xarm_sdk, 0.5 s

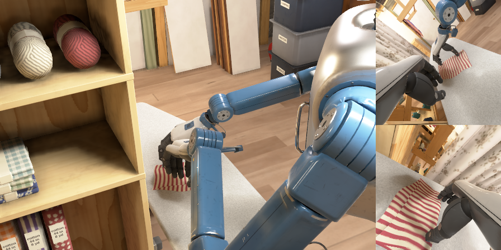R 677 -369 907, 13 -2 -99, 90 41 11, 120, tips 19 -5 176, 30 137 178, 5 137 178, -18 138 172, -39 136 151. L 565 -147 1030, 17 1 -99, -64 76 -10, 24, tips 21 -44 176, 30 -89 178, 5 -89 178, -17 -90 173, -39 -92 155. Camera 84 985 2028, 32 -78 -54, -93 -36 -5
right.set_servo_cartesian([676.9, -369.4, 906.5, 173.8, 4.3, 114.1])
right.set_gripper_position(751)
right.move_thumb(18.7, -4.6, 176.3)
right.move_index(29.9, 137.0, 178.0)
right.move_middle(5.4, 137.4, 177.7)
right.move_ring(-18.1, 138.1, 172.2)
right.move_little(-38.8, 136.4, 151.3)
left.set_servo_cartesian([565.0, -147.2, 1030.1, -174.1, 7.7, -139.4])
left.set_gripper_position(147)
left.move_thumb(21.3, -44.2, 176.4)
left.move_index(30.2, -89.1, 178.0)
left.move_middle(5.3, -89.1, 177.6)
left.move_ring(-17.4, -89.8, 172.6)
left.move_little(-39.4, -92.4, 155.3)

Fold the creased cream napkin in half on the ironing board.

right.set_servo_cartesian([675.8, -366.0, 903.9, 173.2, 4.1, 114.0])
right.set_gripper_position(739)
right.move_thumb(24.6, -3.2, 176.6)
right.move_middle(5.4, 137.1, 177.6)
right.move_ring(-18.0, 138.3, 172.1)
right.move_little(-39.2, 138.6, 150.8)
left.set_servo_cartesian([564.9, -147.0, 1030.1, -174.0, 7.7, -139.4])
left.set_gripper_position(148)
left.move_thumb(21.6, -44.7, 176.7)
